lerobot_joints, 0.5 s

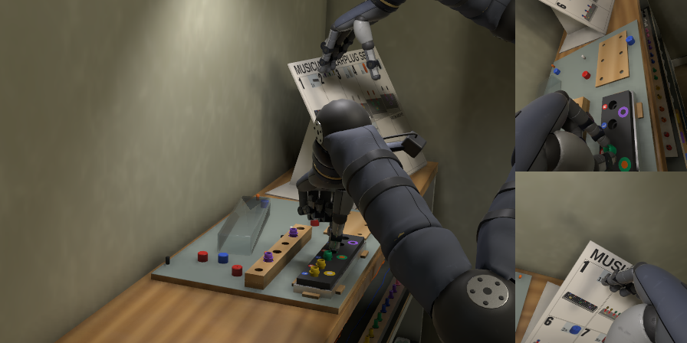R joints 106 9 -75 86 -112 99 -107, 550 46 259, 0 0 -100, 100 0 0, 96, tips 15 -12 123, 21 106 124, 4 106 125, -13 107 122, -28 104 102. L joints -19 59 34 133 86 -83 -16, 357 331 49, 0 0 -100, -72 69 0, 0, tips 15 -35 125, 16 -56 126, 7 -44 64, -10 -42 58, -21 -41 53. Torso joints 580. Camera -274 1198 446, 65 -71 -27, -74 -68 3
{"right_j1.pos": 105.9, "right_j2.pos": 8.9, "right_j3.pos": -75.4, "right_j4.pos": 86.4, "right_j5.pos": -111.8, "right_j6.pos": 99.1, "right_j7.pos": -107.0, "right_grip.pos": 100, "right_thumb_x.pos": 14.9, "right_thumb_y.pos": -11.9, "right_thumb_z.pos": 123.1, "right_index_x.pos": 21.1, "right_index_y.pos": 105.6, "right_index_z.pos": 124.2, "right_middle_x.pos": 3.9, "right_middle_y.pos": 106.2, "right_middle_z.pos": 125.3, "right_ring_x.pos": -12.6, "right_ring_y.pos": 106.7, "right_ring_z.pos": 121.6, "right_little_x.pos": -28.2, "right_little_y.pos": 104.3, "right_little_z.pos": 102.2, "left_j1.pos": -18.7, "left_j2.pos": 58.8, "left_j3.pos": 34.1, "left_j4.pos": 133.2, "left_j5.pos": 86.0, "left_j6.pos": -82.9, "left_j7.pos": -16.3, "left_grip.pos": 0, "left_thumb_x.pos": 14.9, "left_thumb_y.pos": -35.2, "left_thumb_z.pos": 124.6, "left_index_x.pos": 16.0, "left_index_y.pos": -56.0, "left_index_z.pos": 125.8, "left_middle_x.pos": 6.7, "left_middle_y.pos": -44.4, "left_middle_z.pos": 64.2, "left_ring_x.pos": -10.3, "left_ring_y.pos": -41.6, "left_ring_z.pos": 57.9, "left_little_x.pos": -21.2, "left_little_y.pos": -41.0, "left_little_z.pos": 52.6, "t1.pos": 580.5}

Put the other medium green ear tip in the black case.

{"right_j1.pos": 105.9, "right_j2.pos": 8.9, "right_j3.pos": -75.4, "right_j4.pos": 86.4, "right_j5.pos": -111.8, "right_j6.pos": 99.1, "right_j7.pos": -107.0, "right_grip.pos": 100, "right_thumb_x.pos": 14.9, "right_thumb_y.pos": -11.9, "right_thumb_z.pos": 123.1, "right_index_x.pos": 21.1, "right_index_y.pos": 105.6, "right_index_z.pos": 124.3, "right_middle_x.pos": 3.9, "right_middle_y.pos": 106.2, "right_middle_z.pos": 125.3, "right_ring_x.pos": -12.6, "right_ring_y.pos": 106.7, "right_ring_z.pos": 121.6, "right_little_x.pos": -28.2, "right_little_y.pos": 104.3, "right_little_z.pos": 102.2, "left_j1.pos": -18.9, "left_j2.pos": 58.6, "left_j3.pos": 34.0, "left_j4.pos": 133.2, "left_j5.pos": 85.7, "left_j6.pos": -82.7, "left_j7.pos": -16.5, "left_grip.pos": 0, "left_thumb_x.pos": 15.9, "left_thumb_y.pos": -41.4, "left_thumb_z.pos": 123.0, "left_index_x.pos": 17.0, "left_index_y.pos": -49.6, "left_index_z.pos": 123.8, "left_middle_x.pos": 6.6, "left_middle_y.pos": -44.3, "left_middle_z.pos": 64.7, "left_ring_x.pos": -10.5, "left_ring_y.pos": -41.8, "left_ring_z.pos": 57.6, "left_little_x.pos": -20.9, "left_little_y.pos": -40.6, "left_little_z.pos": 53.3, "t1.pos": 580.4}
